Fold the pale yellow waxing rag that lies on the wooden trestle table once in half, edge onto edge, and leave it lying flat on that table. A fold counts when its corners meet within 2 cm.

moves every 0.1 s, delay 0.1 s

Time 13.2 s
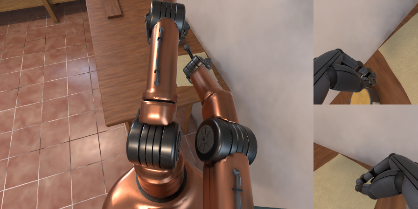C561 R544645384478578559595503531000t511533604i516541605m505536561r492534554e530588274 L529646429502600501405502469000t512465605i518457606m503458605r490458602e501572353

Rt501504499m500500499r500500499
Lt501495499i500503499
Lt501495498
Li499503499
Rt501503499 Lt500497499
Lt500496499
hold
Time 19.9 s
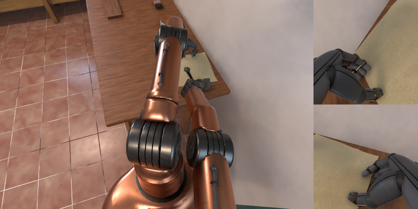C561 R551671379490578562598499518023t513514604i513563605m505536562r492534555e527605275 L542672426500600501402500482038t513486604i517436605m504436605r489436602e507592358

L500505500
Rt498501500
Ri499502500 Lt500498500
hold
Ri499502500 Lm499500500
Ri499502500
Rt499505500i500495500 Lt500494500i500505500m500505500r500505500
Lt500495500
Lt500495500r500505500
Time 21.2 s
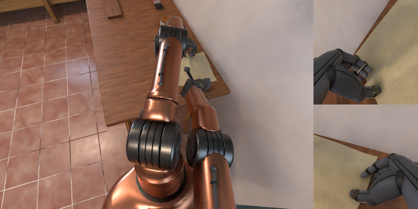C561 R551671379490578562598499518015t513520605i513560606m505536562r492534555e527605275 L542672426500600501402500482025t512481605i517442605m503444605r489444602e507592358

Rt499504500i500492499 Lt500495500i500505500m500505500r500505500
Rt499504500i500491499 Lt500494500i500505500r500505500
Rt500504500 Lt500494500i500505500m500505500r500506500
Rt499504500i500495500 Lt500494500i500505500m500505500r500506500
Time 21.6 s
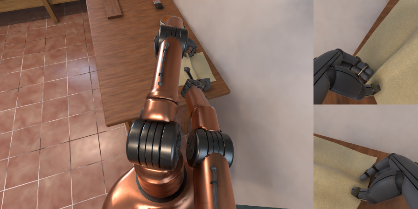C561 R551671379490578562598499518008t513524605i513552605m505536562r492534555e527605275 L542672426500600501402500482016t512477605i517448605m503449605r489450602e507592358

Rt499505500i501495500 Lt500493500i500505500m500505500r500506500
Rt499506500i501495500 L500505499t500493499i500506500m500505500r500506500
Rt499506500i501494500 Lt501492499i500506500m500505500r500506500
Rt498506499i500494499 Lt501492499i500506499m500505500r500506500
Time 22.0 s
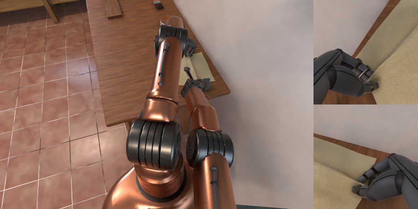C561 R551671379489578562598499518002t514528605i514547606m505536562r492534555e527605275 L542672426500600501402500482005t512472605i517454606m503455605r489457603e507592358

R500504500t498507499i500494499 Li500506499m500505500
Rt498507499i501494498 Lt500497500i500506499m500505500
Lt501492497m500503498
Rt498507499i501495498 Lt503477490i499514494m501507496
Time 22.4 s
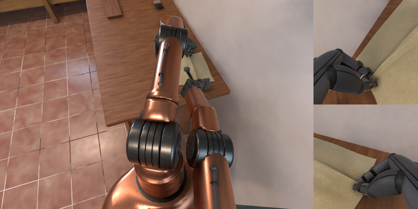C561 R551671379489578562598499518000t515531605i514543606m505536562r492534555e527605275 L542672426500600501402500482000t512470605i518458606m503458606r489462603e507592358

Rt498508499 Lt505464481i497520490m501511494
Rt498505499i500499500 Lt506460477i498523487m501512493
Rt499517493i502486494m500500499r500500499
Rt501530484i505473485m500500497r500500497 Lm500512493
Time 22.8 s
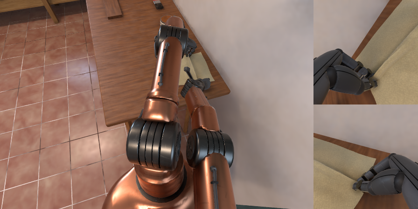C561 R551671379489578562598500518000t515532606i514545606m505536562r492534555e527605275 L542672426500600501402500482000t511468605i518458605m504458606r489462603e507592358

Rt503540475i507464474
Rt502539476i504465475m500500497
Rm500500497r500500498
Rr500500498
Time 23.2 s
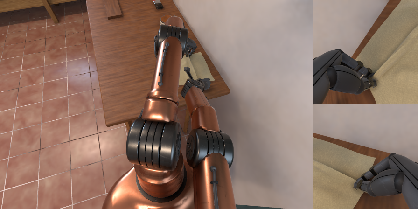C561 R551671379489578562598499518000t514534605i514544606m505536559r492534552e527605275 L542672426500600501402500482000t511468605i518458605m503458605r489462603e507592357

Ri508464475m500500497r500500498
Rt503535479i507465477r500500498
Rm500500497r500500498
Rt504537477i508464475r500501498
Rm500500498r500501498 L500504500
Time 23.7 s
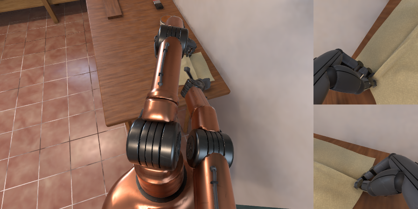C561 R551671379490578562598499518000t515535605i514544606m505536556r492534550e527606275 L542672426500600501402500482000t511468605i518458605m503458605r489462603e507592358

R500502500m500501498
Rr500501499 L500503500
Rr500501499
R500502500 L500502500
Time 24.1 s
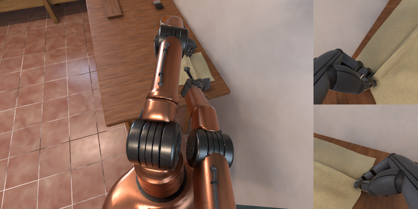C561 R551671379489578562598499518000t515535605i514544606m505537553r492535548e527605275 L542672426500600500402500482000t511468605i518458605m503458605r489462603e507592357

hold
R500501499500500500500
hold
hold
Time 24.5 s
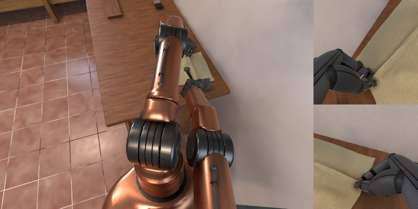C561 R551671379490578562598499517000t514535605i514544606m505537553r492536547e527605275 L542672426500600500402500482000t511468605i518458605m503458605r489462603e507592357

L500501500
hold
hold
hold
Li497522488
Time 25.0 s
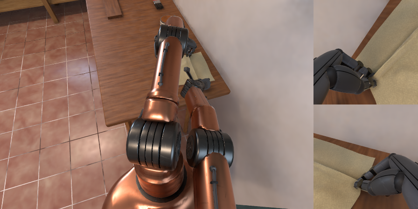C561 R551671379490578562598499518000t515535605i514544606m505537553r492536547e527605275 L542672426500600500402500482000t511468605i518458605m503458606r489462603e507592357

Ri508464475
R500501500
Rt503535478i508466477
Rt504536478i508465476
Rt504537477i508463475
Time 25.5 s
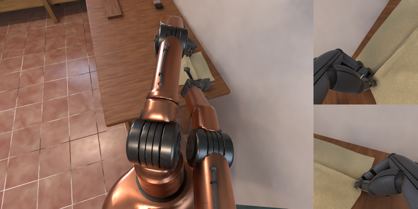C561 R551671379490577562598499518000t514535605i514544606m505537553r492536547e527605275 L542672426500600500402500482000t511468605i518458605m503458606r489462603e507592357

Rt504536478i508466477
Ri508465476
Rt504537477i508464475
hold
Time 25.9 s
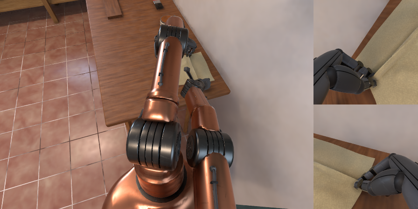C561 R551671379490578562598499517000t515535605i514544606m505537553r492536547e527605275 L542672426500600500402500482000t511467605i518458605m503458606r489462603e507592357

hold
R500494500 L499494500
R501485500 L501485500
R507473503t503535480i508466478 L507474502500501499500
R513465504t502528486i506472485m500501499r500500499 L513466503
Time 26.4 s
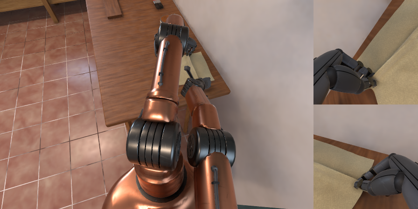C561 R551669378490578562598499517000t515535605i514544606m505537553r492536547e527601275 L542669426500600500402500482000t511467605i518458605m503458606r489462603e507589356

R517461504t501527487i505474486 L516462505500500500500
R516461505t501520491i504480491 L517460505
R516466505t501522491i504478490 L516465504
R516473505t501521491i504479491 L515474504
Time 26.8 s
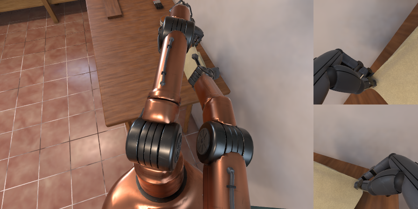C561 R557653381489578562598499518000t514535605i514544606m505538552r492536546e532593274 L549653428500600500402500483000t511467605i518458605m503458606r489462603e511584355

R510485503t501520491i504480491r500500501 L510486503
R504495500m500500501
hold
hold
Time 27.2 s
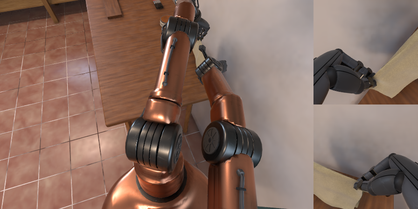C561 R562646382489578562598500518000t514534605i514544606m505538552r492536547e535592274 L553646429500600500402500483000t511467605i518458605m503458606r489462603e512585355

hold
hold
hold
hold
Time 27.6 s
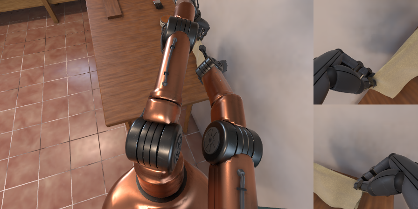C561 R562645382489578562598499518000t514534605i514544606m505538553r492536547e535591273 L553646429500600500402500483000t511467605i518458605m503458606r489462603e512585355

hold
hold
hold
hold
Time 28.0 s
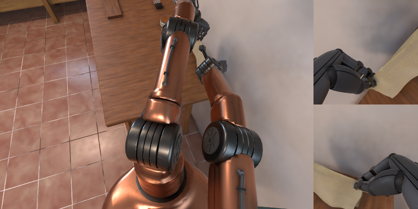C561 R562646382489578562598499518000t514534605i514544606m505538553r492536547e535592274 L553646429500600500402500483000t511467605i518458605m503458606r489462603e512585355

hold
hold
hold
hold
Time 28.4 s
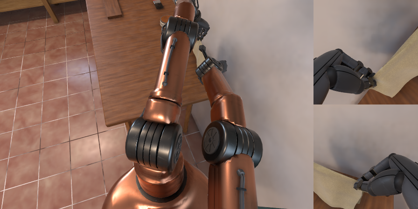C561 R562646382489578562598499518000t514534605i514544606m505538553r492536547e535592274 L553646429500600500402500483000t511467605i518458605m503458606r489462603e512585355

hold
R499500500
Re507505500
Re512506498
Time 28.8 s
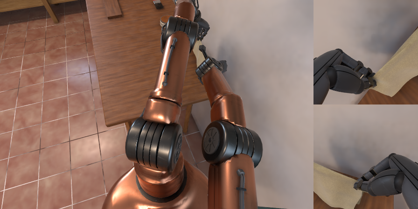C561 R562646382489578562598499518000t514534605i514544606m505538553r492536547e535592274 L553646429500600500402500483000t511467605i518458605m503458606r489462603e512585355

hold
Re508505499
Re510507497
Re510508497
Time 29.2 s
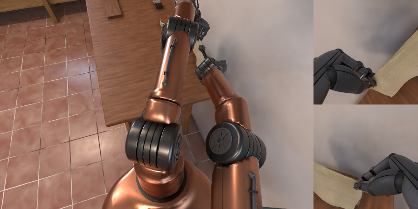C561 R561646382489578562598499518000t514534605i514544606m505538553r492536547e539594273 L553646429500600500402500483000t511467605i518458605m503458606r489462603e512585355

Re508509498
Re506508499
Re506509499
R501499500e506509499
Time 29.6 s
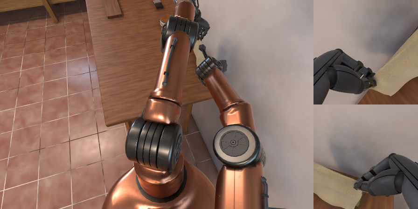C561 R562645382489578562598499518000t514534605i514544606m505538553r492536547e542597272 L553646429500600500402500483000t511467605i518458605m503458606r489462603e512584355

Re504511499 Le500500500
R499501499501500499500 L498501499500500499500
R494504498501500498500 L494504499501500496500
R488509497501500496500e501505500 L487510497501500494500
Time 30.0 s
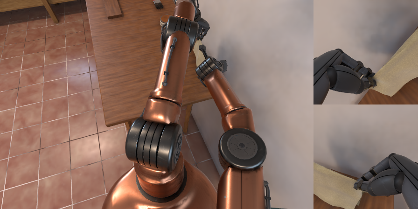C561 R561646382490578562598499518000t514534605i514544606m505538553r492536547e544601271 L553646429501600500402501483000t511467605i518458605m503458606r489462603e512584355

R481516497501500494500e496510501 L480515496502500491500
R476523495501500492500 L475522495503500488500e471496504
R471526494502500491500 L471525495503500487500
R469527493502500490500 L469526494502500486500
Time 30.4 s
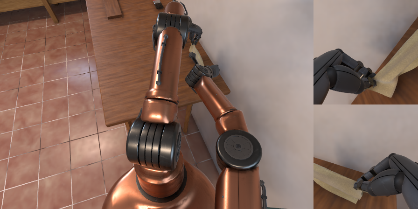C561 R554652380496577563598490518000t514534605i514544606m505538553r492536547e543605272 L545653428514599503403514483000t511467605i518458605m503458606r489462603e504581356

R470525494502500490500 L470525494503500486500
R472524494502500491500 L471524494503500487500
R475521494501500493500 L474521494502500489500
R479516495501500495500 L479516496501500492500
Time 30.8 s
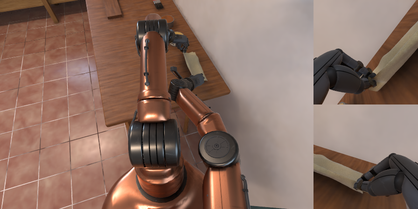C561 R542664378507575566595476517000t514534605i514544606m505538553r492536547e534611273 L533664425534594507408535483000t511467605i518458605m503458606r489462603e491588358

R485511496501501496500 L485511497501500495500
R491507497 L490507497501500497500
R496503499500500499500 L495503498
hold
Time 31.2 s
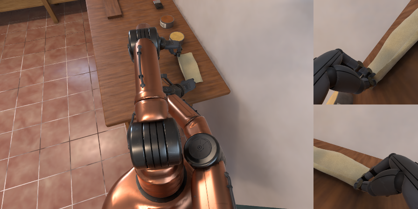C561 R535669377512574566594470516000t514534605i514544606m505538553r492536547e527615273 L526669424542590509411543484000t511467605i518458605m503458606r489462603e485594358

hold
hold
R498499499500500501500t500519492i503483492m500499500 L499499500500500501500t507466480i497520489m501511494r500498500
R497499499499500502500t499507497i501495498m500499503r500499503 L498499500499500503500t504482491i499506496m500501497r499490501
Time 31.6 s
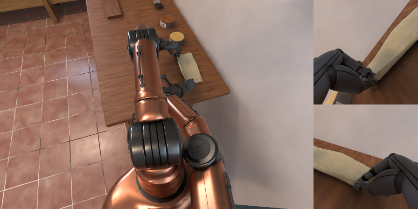C561 R535669377512574566594470516000t514534605i514544606m505538553r492536547e527616273 L526670424542590509411543484000t511467605i518458605m503458606r489462603e485594358

R497498499499500504500t498491499i499510500m500498507r500499505 L498498500498500505500t502504499i500488501m500489500r499483501
R497497499499500505500t498484499i498516500m500499506r500498507 L497497499498500508500t502515500i500483501m500485500r500484500
R496495499499500507500t498483499i498517499m500500505r500498506 L497494499498500511500t502518501i499481500m501485500r500485500
R496493499499500509500t499489500i499511500m500500502r500499504 L496493499498501513500t501514501i499488499m500489500r501492499
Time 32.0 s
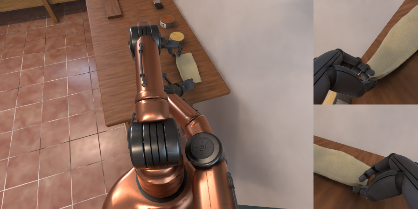C561 R533669376508575565596476517007t513525604i513554606m505537559r492534553e528614273 L524669423533594506408534483014t512473604i518447606m503446605r489446603e486592358

R494493499498500510500t500496500i500504500m500500502 L495492499497500515500t500505500i499496499m500495500r501495499
R493494498498500510500m500500502 L494494498497500516500
R493498498498500510500i500499500e507490499 L493497499498500515500i500501500
R493504498498500509500e503493499 L494502499498500513500
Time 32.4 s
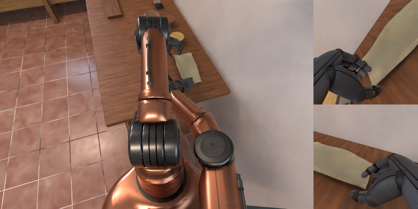C561 R530666376496577563598491517018t512518604i513561606m505537561r492534555e533610274 L521667423512599502402512483030t513482604i517440605m503439605r490440602e492584357

R494507499499500506500m500500501e499499500 L495507499498500509500
R496509499499500503500e497503500 L497510499499500505500
R498509499e496504500 L498510499
R499506500 L499506499
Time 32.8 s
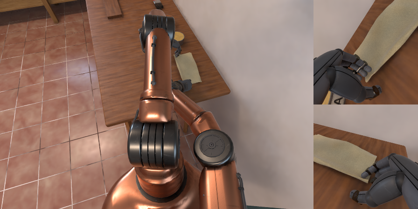C561 R528669375490578562599499517018t512518604i513560605m505536562r492534555e532609274 L519670422500600500402500483030t513482604i517440605m503439605r490439602e496583357

R500497500 L500496500
R500486499 L500486500
R502473497 L496473499
R503463493 L492463497e493473494
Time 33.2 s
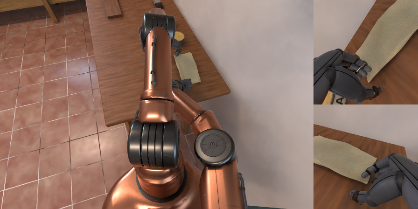C561 R528666375490578562599499517018t512518604i513560605m505536562r492534555e533608274 L519667422500600500402500483030t513482604i517440605m503439605r490439602e496582356

R506458487500499501500 L485458496
R508459482 L477459495
R511465477 L472465494
R512471475 L469471494
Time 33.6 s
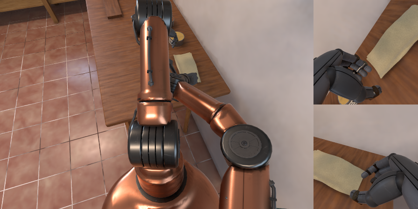C561 R530649369489578562598499518018t512518604i513560605m505536562r492534555e544595271 L511650421500600501402500483030t513482604i517440605m503439605r490439602e492570353

R511479477e526483487 L471479494
R509486482 L477486495
R505493490 L486493498
hold
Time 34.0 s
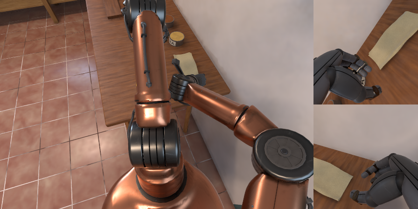C561 R535641360489578562598499518018t512518604i513560605m505536562r492534555e555586266 L499641419500600501402500483030t513482604i517440605m503439605r490439602e488564350

hold
R500500500
R500501501t500496500i500504500 L502501500t500504500i500496500m500497500r500496500
R499507506 L508507501
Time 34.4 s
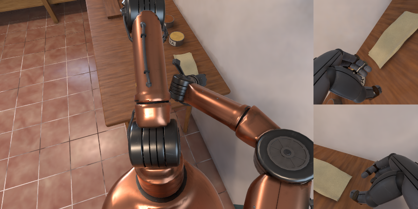C561 R535641359489578562598499518018t512518604i513560605m505536562r492534555e556585265 L499641419500600500402500483030t513482604i517440605m503439605r490439602e487564350

R497515512500500499500t500497500 L517515503t500503500
R496525521 L528525506500499499500
R495532527500500499500 L536531508
R495534527501500499500 L538533507500500499500
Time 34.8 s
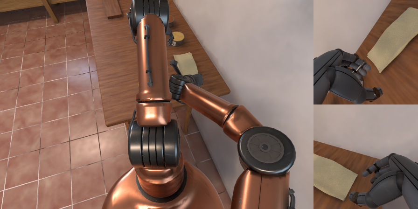C561 R534649366490578562598499518023t512515604i513564605m505537562r492534555e551590269 L508650421501600500402501482036t513485604i517436605m503436605r490436602e490568352

R495530525501500499500 L534530506500500499500
R496523518 L525522505501500499500
R497517512500500499500 L517516503501500499500
R499516506 L508516501
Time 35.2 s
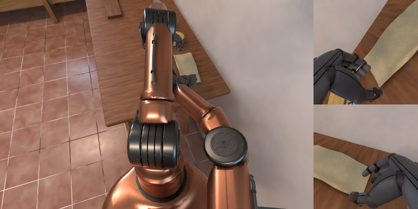C561 R532661376491578562598497518023t512515604i513564605m505537562r492534555e537603273 L521661423502600501402502482037t513485604i517436605m503436605r490436602e497578355

R499518501 L503519500
R500517500 L500517500e495513504
R500514500 L499513500
R500510499 L499510499
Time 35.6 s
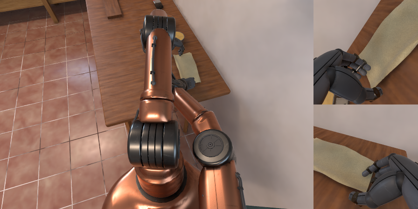C561 R532669377491578562598497518023t512515604i513564605m505537562r492534555e532609274 L523669423502600501402502482037t513485604i517436605m503436605r490436602e497584357

R501508499 L500508500
hold
L500502500m500499500
hold
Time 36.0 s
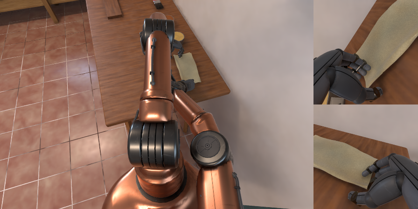C561 R532671377491578562598497518023t514514604i513564605m505537562r492534555e531611274 L523672424503600501402503482036t513485604i517436605m503437605r490436602e496586358

Rt498500500
Rt499506500i500495500 Lt500495500i500504500m500504500r500505500
R501503501 L501501500
R503504501t499505500i500495500 L503501501i500504500r500505500
R503504500t498505500i499495500 L504501501t500496500i500504500m500504500r500505500
R504503500t498504500i500495500 L504501501t500496500i500504500m500504500r500505500
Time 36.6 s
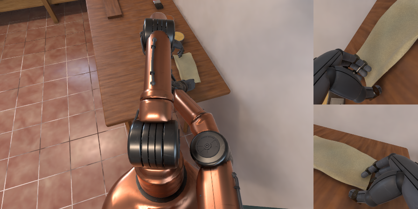C561 R533671378491578562598497518018t515518605i513560605m505537562r492534555e531611274 L524672424503600501402503482029t513482604i517440605m503440605r490440602e497586358

R504503501t498505500i500495500 L504501501t500496500i500504500m500504501r500505500
R504503500500500500500t498505500i500495500 L504501500t500496500i500504500m500503501r500505500
R504503500t498505500i500495500 L505501500t500495500i500504501m500504501r500505500
R504503501t498506500i500495500 L505501501i500504500m500504500r500505500
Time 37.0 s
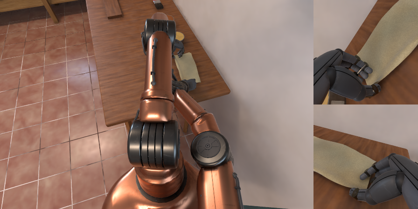C561 R534671378491577563598497518012t515521605i513554605m505537562r492534555e532611274 L525672424502600501402503482021t513478605i517445605m504445605r490446602e498587358

R504503500t498506499i500495500 L505501501t500495500i500504500m500504500r500505500
R504503500t497507499i500496500 L504501501t500495500i500505500m500504500r500505500
R504502501t497507499i500495500 L504501501t500495500m500504501r500505500
R504502501i500496500 L504500500t500494500i500504501m500504501r500505500
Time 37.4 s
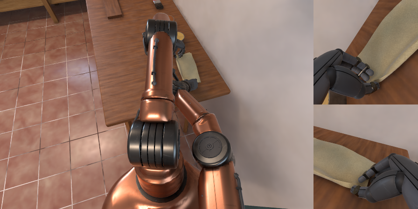C561 R536671378491577563598497518003t515526605i514547605m505537562r492534555e532612274 L527671424502600501402503482011t513474605i517450605m504451605r490452602e499587358

R504502500t498505500i501496500 L504500500t500494499i500505500m500504500r500505500
R503501500t498505500i501496499 L503501501t500494500i500505500m500505500r500505500
Rt498506500i501496499 L502501501t499494500i501507499m500505500r500505500
Rt498508499i500495498 L501500500t499494499m500505500r500504500
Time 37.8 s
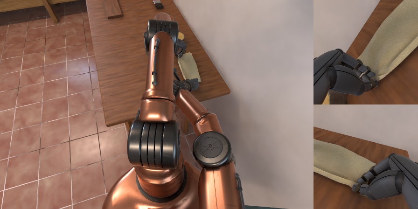C561 R537671378491577563598497518000t515529605i514543605m505537562r492534555e533612274 L528671425502600501402503482001t513470605i517455606m504456605r490458602e499587358

Rt498509499i500496499 Lt499495499i500504499
Rt499511496i501493497 Lt501480493i498510496m500505497
Rt500525489i504479490m500500498r500500498 Lt503467485i497517492m501509495
Rt503537479i507467479m500500497 Lt505458475i497523487m501512493
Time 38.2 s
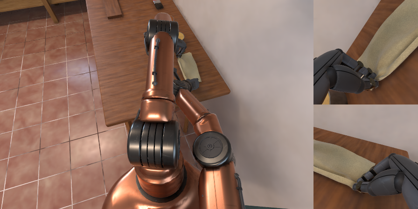C561 R537671378491577563598497518000t515531606i514544606m505537562r492534555e533612274 L529671425502600501402502482000t513470606i518458605m503459606r490461602e499587358

Rt504540476i509464475r500500497
Ri508465475m500500497 Lm499511493
Rm500500497r500500498
Rr500500498
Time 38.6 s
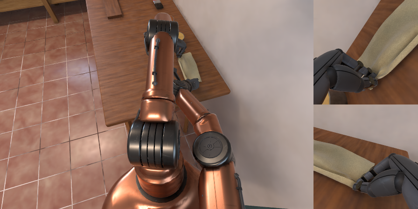C561 R537671378491577563598497518000t515531606i514542605m505537559r492534552e532612273 L528671425502600501402502482000t513468605i518458606m504460605r490462602e499587358

Rm500500497r500500498
Rr500500498
Rm500500497r500500498
Rr500500498
Rm500500498r500501498
Rm500501498
hold
Rr500501499
hold
